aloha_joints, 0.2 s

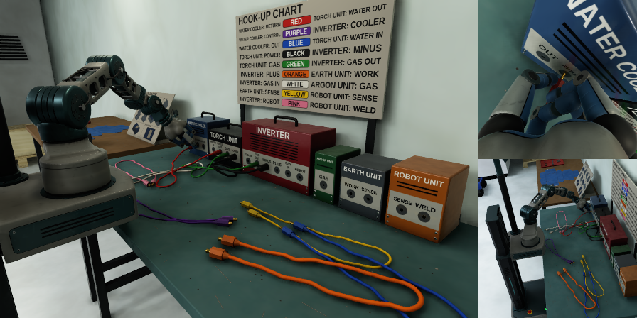R joints -82 41 62 66 32 19 119, 650 427 58, 65 -10 -75, -14 -99 1, 12, tips 0 -11 157, -11 0 128, 0 19 158, 24 0 97. Torso joints 594. Base. Camera -110 -747 391, 64 72 -28, 74 -67 -2
[-1.423, 0.710, 1.086, 1.150, 0.560, 0.331, 2.080, 0.07, 0.000, -0.011, 0.157, -0.011, 0.000, 0.128, 0.000, 0.019, 0.158, 0.024, 0.000, 0.097, 0.594, 0.000, 0.000, 0.000]

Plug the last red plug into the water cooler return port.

[-1.413, 0.702, 1.090, 1.138, 0.561, 0.337, 2.076, 0.00, 0.000, -0.002, 0.153, -0.012, 0.000, 0.127, 0.000, 0.007, 0.153, 0.023, 0.000, 0.099, 0.594, 0.000, 0.000, 0.000]
